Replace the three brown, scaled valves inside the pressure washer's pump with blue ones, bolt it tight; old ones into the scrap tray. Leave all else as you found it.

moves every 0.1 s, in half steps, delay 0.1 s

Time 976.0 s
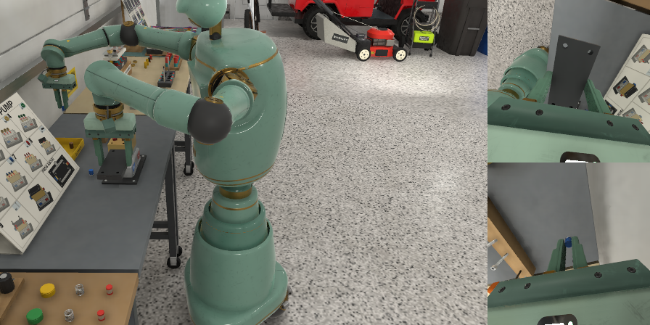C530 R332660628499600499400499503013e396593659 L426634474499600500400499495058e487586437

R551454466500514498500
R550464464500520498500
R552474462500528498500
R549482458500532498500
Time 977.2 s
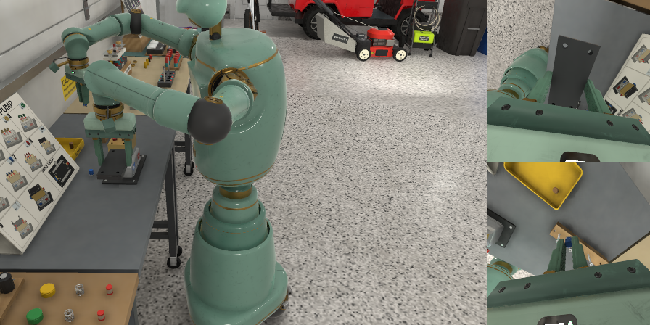C530 R363644601499600500421499562013e400583663 L426634474499600500400499495058e487586437

R547488459500534498500
R547488457500532500500
R547488457500532500500e493488475
R547488457498534498500
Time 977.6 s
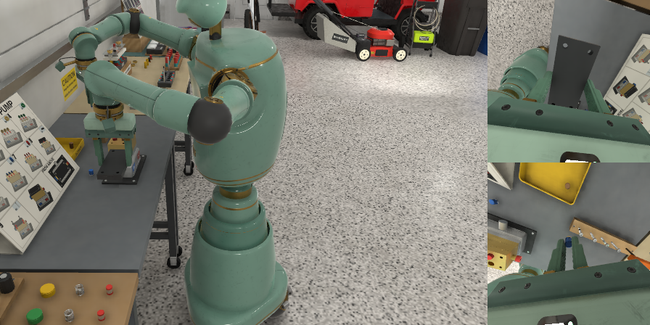C530 R374642591499600500440499580013e399582659 L426634474499600500400499495058e487586437

R549488458498534498500
R551492458500532500500
R552494453500530500500
R558498450500524498500
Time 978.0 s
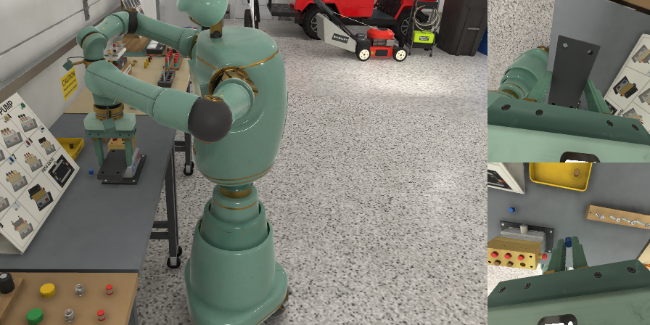C530 R384639582499600500462500592013e397581653 L426634474499600500400499495058e488585437

R561500448500520498500
R559500448500520500500
R561502448500520500500
R562502450498520500500
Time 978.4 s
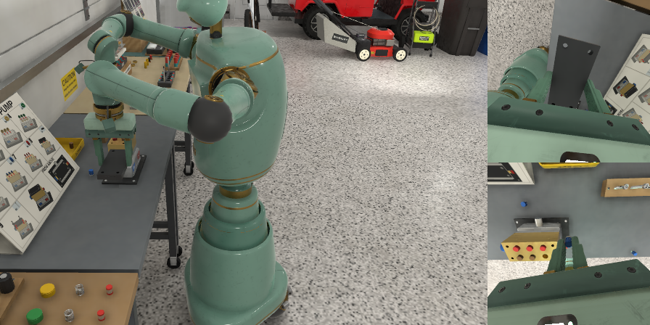C530 R397639570499600500478500598013e394581642 L426634474499600500400499495058e488585437

R560500450498520500500
R553504455500518498500
R544512463500514498500
R525516481
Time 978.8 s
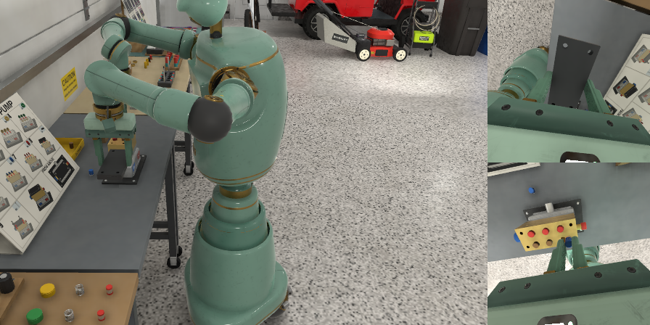C530 R410640559499600500493500600013e393583629 L426634474499600500400499495058e488585437

R507514495498502500500
R500512502
R498508502
R500504502
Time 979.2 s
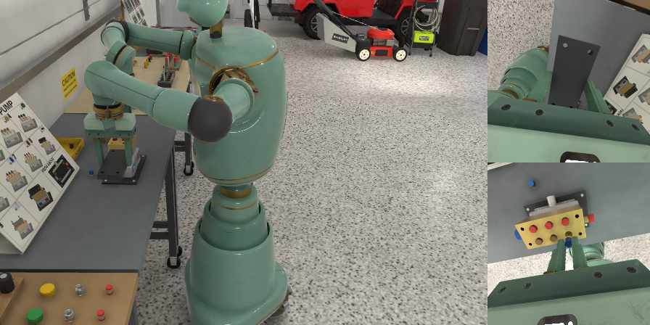C530 R413643556499600499497501600013e392585626 L426634474499600500400499495058e488585437

hold
hold
hold
R498502500
R496506499
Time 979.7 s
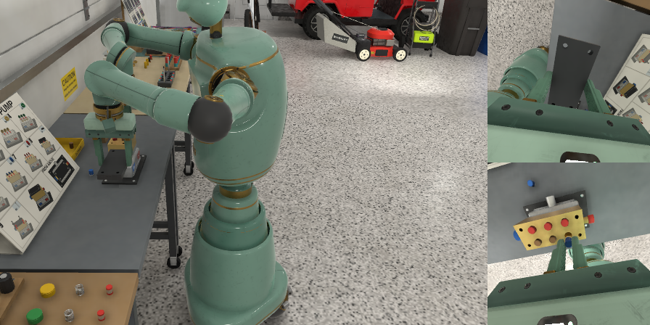C530 R413644557499600499497501600013e392586626 L426634474499600500400499495058e488585437

R496506501
R498504502
R500502502
R502502500
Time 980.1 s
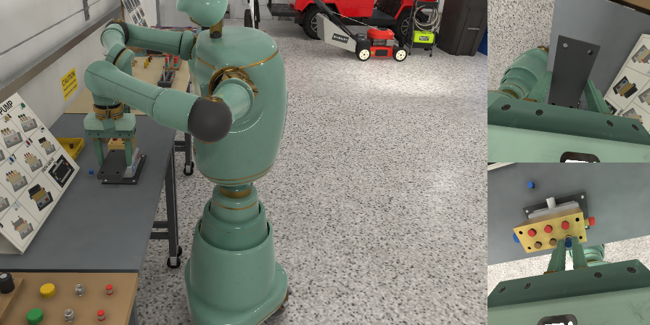C530 R412645557499600499497500600013e392587627 L426634474499600500400499495058e488585437

hold
hold
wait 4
R500502502
hold
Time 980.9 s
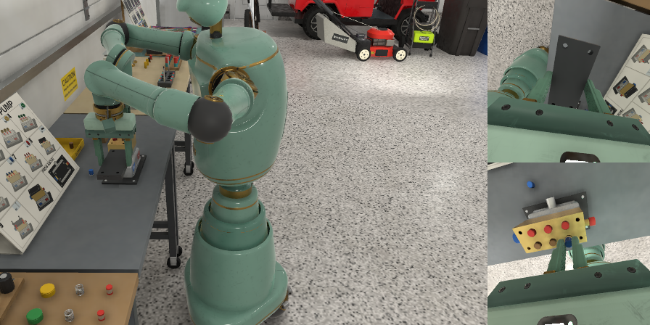C530 R412646556499600499497501600013e392587626 L426634474499600500400499495058e488585437

R500502502
R502502500
R502502500
R500502500
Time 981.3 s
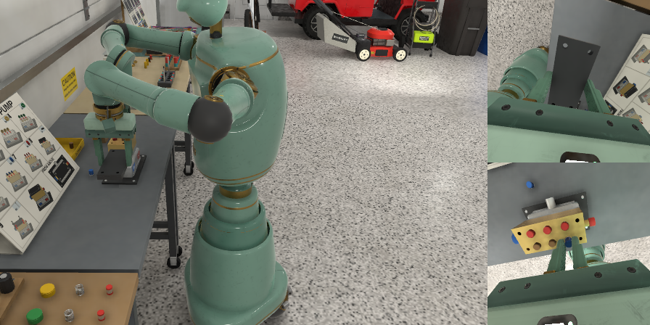C530 R412646557499600499497501600013e392587627 L426634474499600500400499495058e488585437

R500502500
hold
R500502502
hold
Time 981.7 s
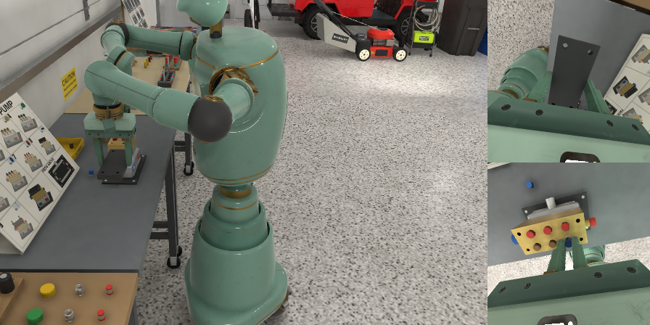C530 R412647556499600499497501600013e392588626 L426634474499600500400499495058e488585437

R502502502
R502504500
R500504500
R500502500
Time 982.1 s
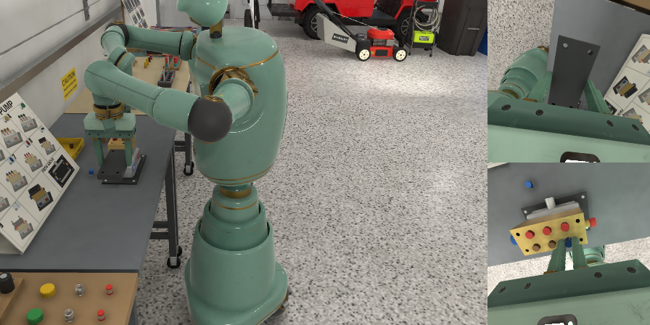C530 R412648557499600499497501600013e392588626 L426634474499600500400499495058e488585437

R500504500
R500504502
R500504502
R500504502
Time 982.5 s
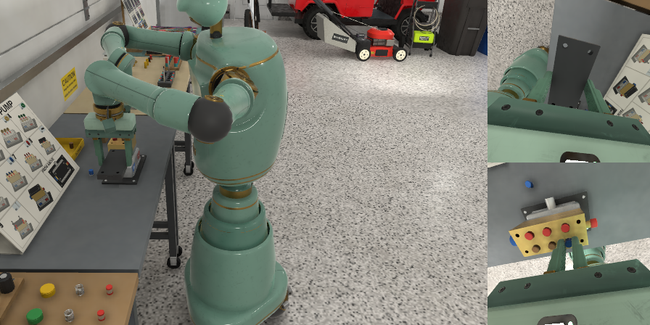C530 R412649556499600499497501600013e392589626 L426634474499600500400499495058e488585437

R500506502
R500506500
R500504500
hold
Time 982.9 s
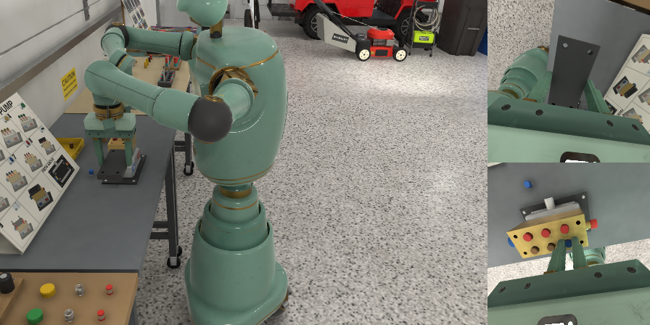C530 R412650557499600500497500600013e392589626 L426634474499600500400499495058e488585437

R500500500
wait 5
R500500502500500500514
R500500502500500500508
hold
R500494500
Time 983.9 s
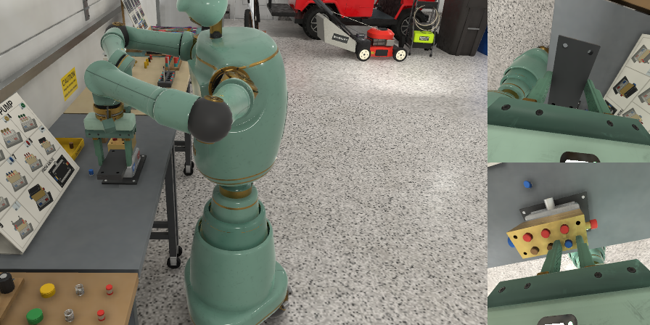C530 R412650557500600500497500600022e392589626 L426634474499600500400499495058e488585437

R500488500
R502486502
R502486502
R501488494
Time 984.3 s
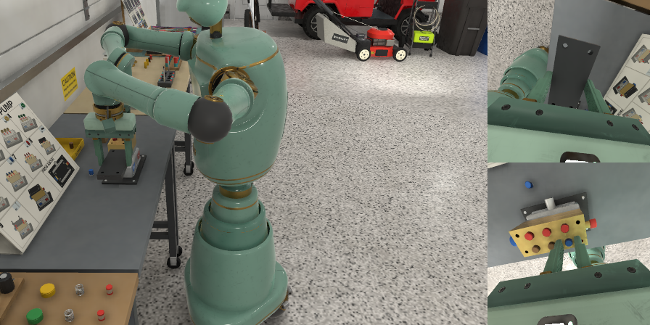C530 R412648557499600500497500600021e392588627 L426634474499600500400499495058e488585437

R501492482
R503498471
R506500468
R505502475
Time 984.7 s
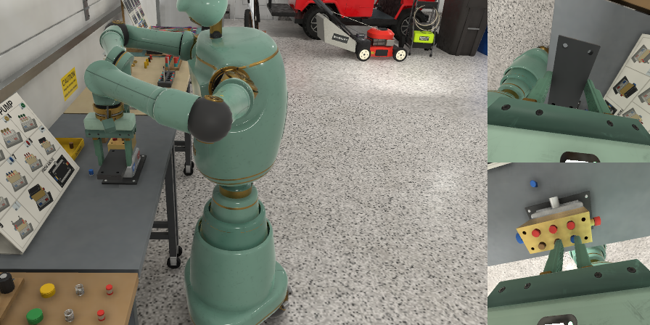C530 R412647553500600500497500600021e392587623 L426634474499600500400499495058e488585437

R503502483500502502500
R502502491
R502500498500500500500
hold
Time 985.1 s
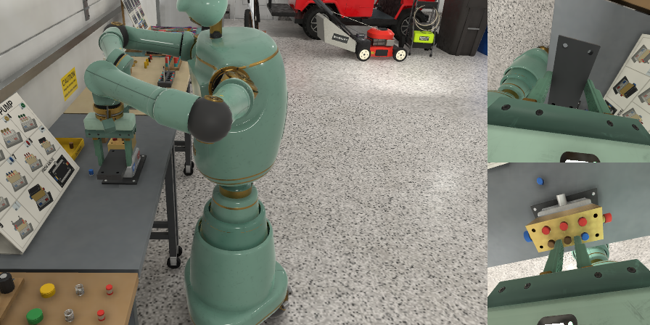C530 R412647549499600500498500600021e393587618 L426634474499600500400499495058e488585437

hold
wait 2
R502498500
R502500498
hold
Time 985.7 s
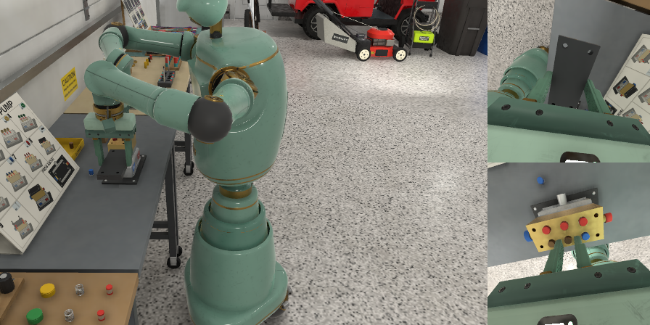C530 R412647549499600500497500600021e393588618 L426634474499600500400499495058e488585437

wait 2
R500500502
R500502502
R500504500
R500506500
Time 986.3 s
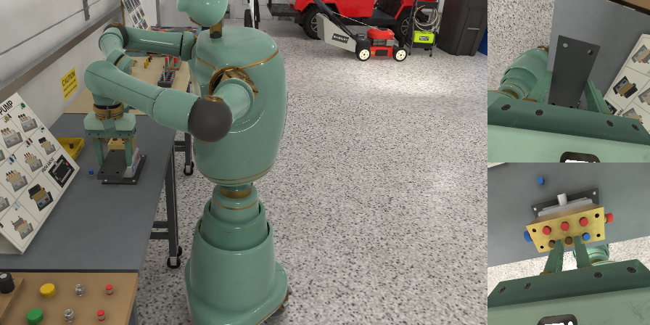C530 R412648549499600500497500600021e393588618 L426634474499600500400499495058e488585437

R500506500
R500506502
R500504502
R500504502
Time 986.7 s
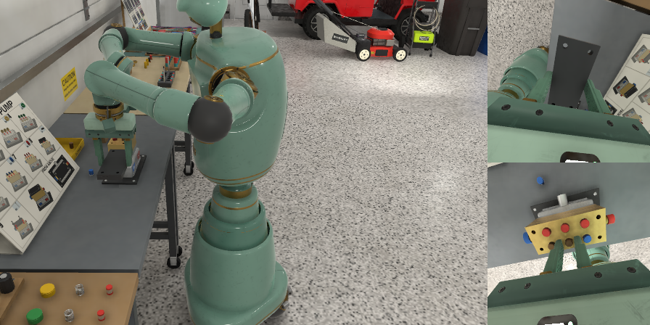C530 R412649548499600500497500600021e393589618 L426634474499600500400499495058e488585437

hold
R502502500
hold
hold
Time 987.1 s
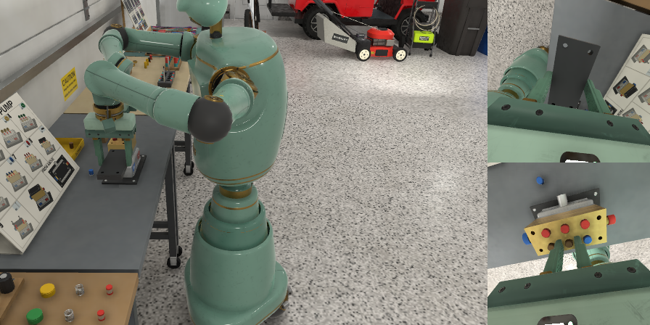C530 R412650548499600500497500600021e393589618 L426634474499600500400499495058e488585437

R502498502
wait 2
R502498502498498500479
hold
R500500500500500500500
R500500500
